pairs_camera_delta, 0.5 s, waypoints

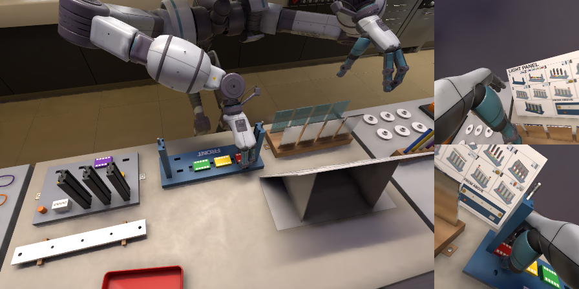R 94 40 798, 2 64 77, 25 74 -63, 32, tips 22 33 153, 30 85 154, 6 85 154. L 454 -204 677, -1 80 60, -61 -48 63, 119, tips 21 14 152, 30 -130 154, 6 -130 154. Camera 669, 2 -63 -78

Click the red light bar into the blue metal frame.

R: position x=+0 y=-3 z=-4 rotation rx=-0.4 ry=-0.2 rz=+0.1 grip=-13 thumb thumb_x=+0 thumb_y=+5 thumb_z=-1 index index_x=+0 index_y=-2 index_z=-1 middle middle_x=+0 middle_y=-4 middle_z=-1 | L: position x=+1 y=+2 z=+0 rotation rx=+0.1 ry=+0.0 rz=+0.0
